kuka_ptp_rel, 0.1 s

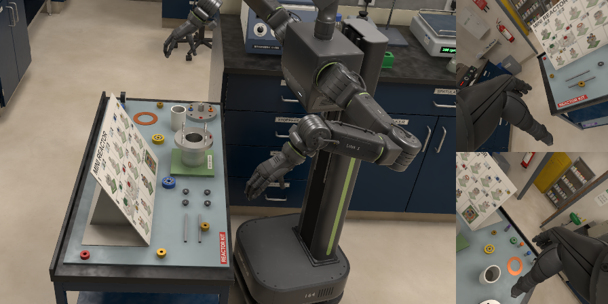R joints 137 54 -120 122 83 -68 68, 487 -194 320, 0 0 -100, 100 0 0, 81, tips 13 -10 103, 18 89 104, 3 90 105, -11 90 102, -24 88 86. L joints 123 102 -105 105 86 -72 7, 421 516 267, 1 -4 -100, -100 -6 -1, 81, tips 13 10 103, 18 -89 104, 3 -90 105, -11 -90 102, -24 -88 86. Torso joints 715. Base. Camera 903 1522 1146, -28 -77 -57, -95 29 8

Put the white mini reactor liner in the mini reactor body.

R: PTP_REL {A1 -0.11, A2 0.03, A3 -0.08, A4 0.12, A5 -0.21, A6 0.09, A7 0.15}
L: PTP_REL {A1 2.62, A2 0.08, A3 -2.51, A4 0.18, A5 -0.67, A6 -0.06, A7 -0.66}
SET_torso({t1 1.3})
